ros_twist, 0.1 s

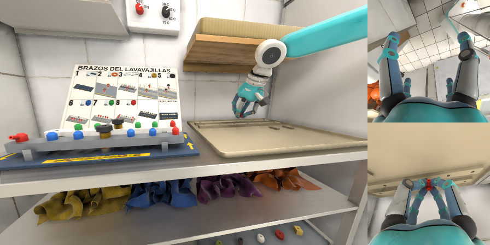R 429 -511 69, 45 -19 -87, 89 23 40, 11, tips 0 -12 123, 12 0 123, 0 12 123, -12 0 122. L 296 341 126, 0 0 -100, 0 -100 0, 126, tips 0 73 123, 73 0 123, 0 -73 123, -73 0 123. Base. Head -34 12. Camera 154 -53 134, 81 -55 -20, -56 -83 0

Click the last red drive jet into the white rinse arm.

right_twist: {linear: {x: 0.045, y: 0.230, z: 0.040}, angular: {x: 0.08, y: 0.08, z: -0.08}}
right_gripper: {position: 0.000}
right_thumb: {thumb_x: 0.000, thumb_y: 0.000, thumb_z: 0.000}
right_index: {index_x: 0.000, index_y: 0.000, index_z: 0.000}
right_middle: {middle_x: 0.000, middle_y: 0.000, middle_z: 0.000}
right_ring: {ring_x: 0.000, ring_y: 0.000, ring_z: 0.000}
left_twist: {linear: {x: 0.000, y: 0.000, z: 0.000}, angular: {x: 0.00, y: 0.00, z: 0.00}}
left_gripper: {position: 0.126}
left_thumb: {thumb_x: 0.000, thumb_y: 0.000, thumb_z: 0.000}
left_index: {index_x: 0.000, index_y: 0.000, index_z: 0.000}
left_middle: {middle_x: 0.000, middle_y: 0.000, middle_z: 0.000}
left_ring: {ring_x: 0.000, ring_y: 0.000, ring_z: 0.000}
cmd_vel: {linear: {x: 0.000, y: 0.000}, angular: {z: 0.00}}
head: {pan: 0.00, tilt: 0.00}
